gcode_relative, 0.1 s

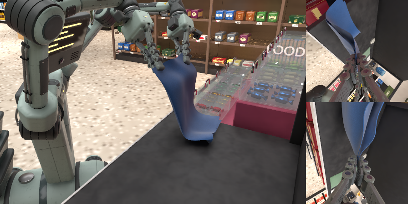R 413 -268 1153, 24 -70 -67, 51 -50 70, 2. L 525 -185 1140, -15 -79 -59, 57 -56 60, 3. Camera 243 -920 1350, 22 89 -41, 97 -24 -1

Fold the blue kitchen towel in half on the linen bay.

T1 G91 G1 X-6.2 Y4.1 Z-6.3 A1.0 B1.1 C0.1 S0.3
T2 G91 G1 X-4.2 Y2.4 Z-6.2 A0.0 B0.5 C-0.7 S0.0
